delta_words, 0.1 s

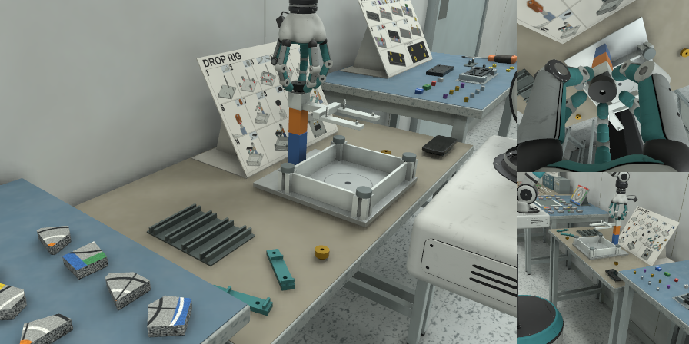R 92 248 1005, 0 100 0, 86 0 -50, 49, tips 0 -32 147, 31 -10 146, 19 26 146, -19 26 147, -31 -10 146. Base. Camera 471, 0 42 91, 100 0 0

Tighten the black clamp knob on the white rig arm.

R left 1 away 1 ccw 25 open 1i501500500m501501500r499500500l500500500 B500500500
